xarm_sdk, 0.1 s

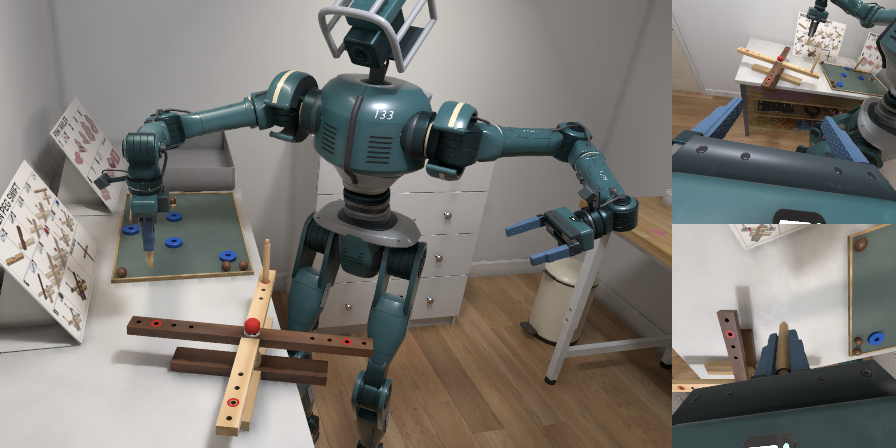R 504 -292 215, -1 0 -100, -80 -61 1, 14. L 209 426 302, 49 -79 -38, -85 -53 0, 110. Base. Camera 1284 442 796, -83 -34 -44, -42 90 10
right.set_servo_cartesian([503.9, -291.8, 215.0, 179.4, 0.4, -52.7])
right.set_gripper_position(109)
left.set_servo_cartesian([209.0, 425.9, 302.3, -179.9, -67.9, -58.2])
left.set_gripper_position(850)
base.move(0.0, 0.0, 0.0)

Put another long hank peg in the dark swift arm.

right.set_servo_cartesian([541.7, -253.7, 206.3, 179.8, 0.1, -52.6])
right.set_gripper_position(1)
left.set_servo_cartesian([209.2, 425.8, 302.4, -179.9, -68.0, -58.2])
base.move(-0.1, 0.0, 0.0)
